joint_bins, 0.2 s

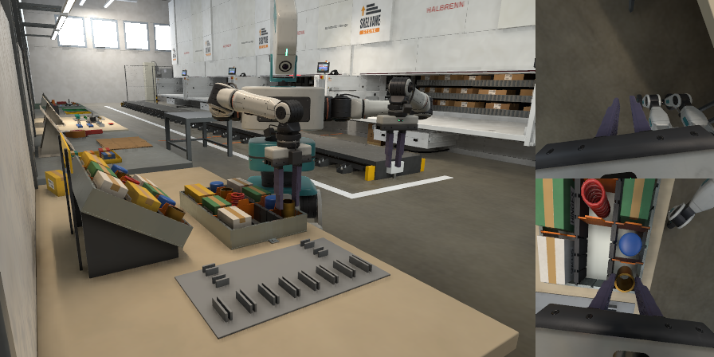R joints 101 -2 -110 46 -67 84 15, 578 -11 922, -1 1 -100, -50 87 1, 43. L joints 98 83 -80 122 101 -105 -132, 338 372 987, 0 0 -100, 12 -99 0, 24. Torso joints 329. Base. Camera 1594 -90 1259, -97 2 -25, 2 100 1

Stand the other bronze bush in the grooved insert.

125 128 127 128 126 125 128 67 128 128 128 128 128 128 128 48 128 128 128 128
